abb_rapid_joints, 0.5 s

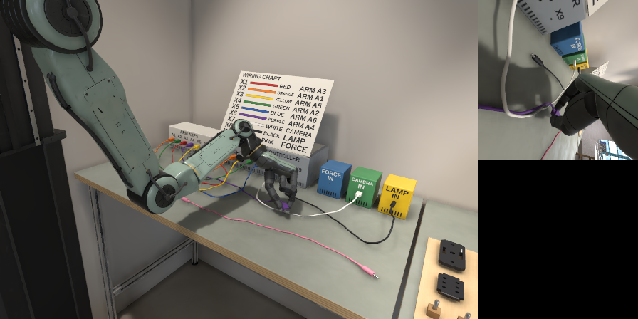R joints -66 18 92 -49 -94 16, 447 402 40, 27 -53 -80, 89 45 1, 3, tips 20 42 147, 21 72 149, 8 54 76, -14 51 68. Torso joints 662. Base. Camera 514 -430 493, -24 90 -36, 96 27 4
MoveAbsJ [-66.1,18.2,92.1,-49.0,-93.6,15.9], vmax, fine, tool0;
g_MoveTo 2.6;
Set_thumb [19.6,41.5,147.2];
Set_index [21.4,72.3,149.0];
Set_middle [8.4,54.2,76.0];
Set_ring [-13.7,51.4,67.7];
Set_torso [662.3];
Set_base [0.0,0.0,0.0];

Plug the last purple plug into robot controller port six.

MoveAbsJ [-64.0,10.6,111.3,-37.1,-83.6,-10.0], vmax, fine, tool0;
g_MoveTo 0.0;
Set_thumb [21.5,53.3,143.3];
Set_index [23.4,59.4,144.8];
Set_middle [8.3,53.4,76.4];
Set_ring [-13.6,51.6,67.5];
